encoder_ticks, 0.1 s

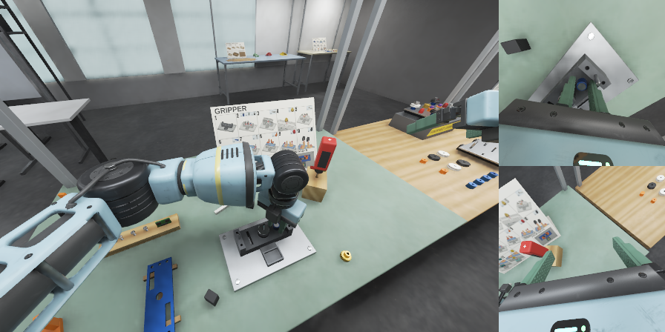R joints 134 79 -81 119 -107 81 -133, 517 -423 315, 71 -10 -70, -15 -99 0, 110. L joints 108 0 -90 85 83 -90 47, 448 -78 48, 0 0 -100, -62 -79 0, 25. Torso joints 422. Base. Head 0 40. Camera 191 0 489, 76 0 -64, 0 -100 0
3567,2949,1127,3398,826,2971,539,110,3275,2052,1026,3014,2992,1027,2578,25,422,0,0,2048,2048,2505

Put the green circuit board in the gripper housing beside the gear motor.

3567,2949,1127,3399,826,2971,539,110,3287,2052,1037,3018,3002,1014,2580,32,422,0,0,2048,2049,2505
